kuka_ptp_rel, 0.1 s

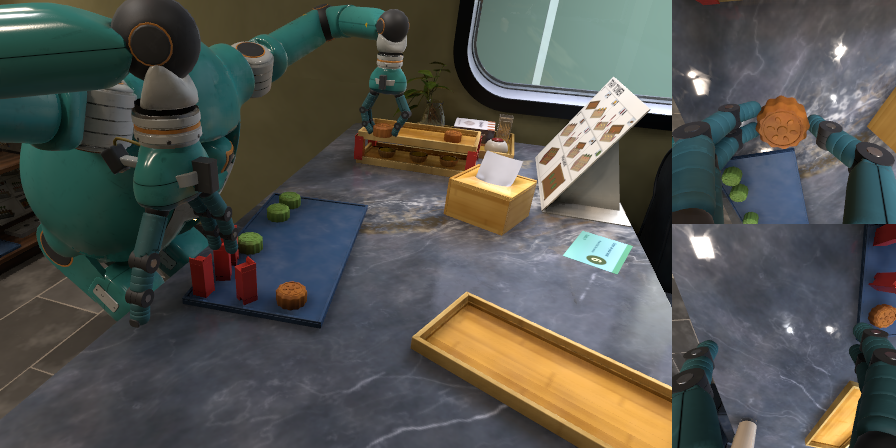R joints 116 121 -68 121 -68 96 120, 382 -419 187, 0 0 -100, 0 100 0, 126, tips 0 -75 146, 12 74 147, -12 74 147. L joints 107 109 -60 124 -71 92 37, 410 352 152, 0 0 -100, 99 -12 0, 43, tips 0 30 145, 12 -30 147, -12 -30 147. Torso joints 283. Base. Camera 668 -775 472, -28 84 -46, 94 33 4

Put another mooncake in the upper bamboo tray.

L: PTP_REL {A1 -1.05, A2 1.17, A3 -0.40, A4 -2.90, A5 -0.32, A6 -0.08, A7 -1.86}
L: GRIP(28.1)
